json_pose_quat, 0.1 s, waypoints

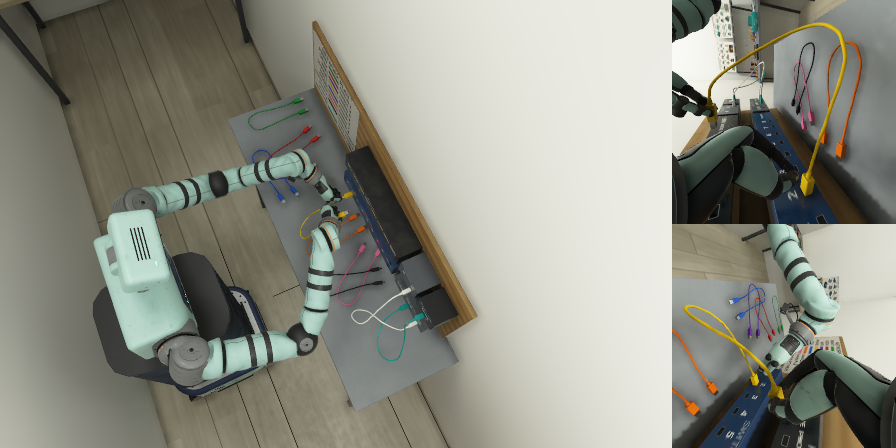R 607 5 1095, 58 1 -81, 1 100 2, 2, tips 13 29 104, 13 51 105, 6 38 52. L 659 108 996, 67 -5 -74, 4 100 -2, 0, tips 14 -33 102, 14 -42 103, 6 -36 60. Base. Camera 323 -503 2576, 17 31 -94, 90 -43 2
{"right": {"position": [0.607, 0.005, 1.095], "rotation": [0.305, 0.006, 0.952, 0.008], "gripper": 0.002, "thumb": [0.013, 0.029, 0.104], "index": [0.013, 0.051, 0.105], "middle": [0.006, 0.038, 0.052]}, "left": {"position": [0.659, 0.108, 0.996], "rotation": [0.360, 0.016, 0.933, -0.019], "gripper": 0.000, "thumb": [0.014, -0.033, 0.102], "index": [0.014, -0.042, 0.103], "middle": [0.006, -0.036, 0.060]}, "base": [0.000, 0.000, 0.000]}

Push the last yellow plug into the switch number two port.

{"right": {"position": [0.653, 0.011, 1.091], "rotation": [0.298, -0.010, 0.954, 0.019], "gripper": 0.000, "thumb": [0.016, 0.055, 0.092], "index": [0.018, 0.027, 0.093]}, "left": {"position": [0.605, 0.125, 1.036], "rotation": [0.362, -0.028, 0.932, 0.001], "thumb": [0.013, -0.034, 0.103], "index": [0.014, -0.044, 0.104], "middle": [0.006, -0.037, 0.062]}, "base": [0.000, 0.001, 0.000]}
